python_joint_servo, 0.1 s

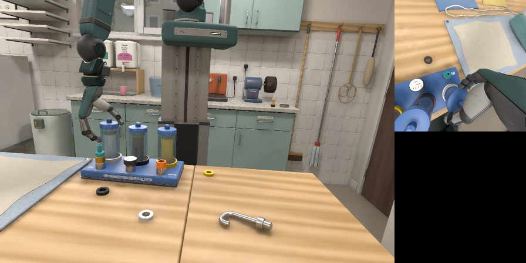R joints 38 68 98 14 32, 421 -244 128, -20 57 -80, 27 -75 -60, 67, tips 16 6 125, 21 88 125, 4 89 125. Torso joints 980. Base. Camera 1137 -35 325, -96 9 -26, 8 100 5
arm.servo_j([0.665, 1.184, 1.703, 0.253, 0.565])
arm.gripper.move(0.067)
arm.move_thumb(0.016, 0.006, 0.125)
arm.move_index(0.021, 0.088, 0.125)
arm.move_middle(0.004, 0.089, 0.125)
torso.move(0.980)
base.move(0.000, 0.000, 0.000)

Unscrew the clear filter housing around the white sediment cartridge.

arm.servo_j([0.642, 1.196, 1.664, 0.280, 0.170])
arm.gripper.move(0.052)
arm.move_thumb(0.015, 0.019, 0.125)
arm.move_index(0.020, 0.079, 0.125)
arm.move_middle(0.005, 0.083, 0.125)
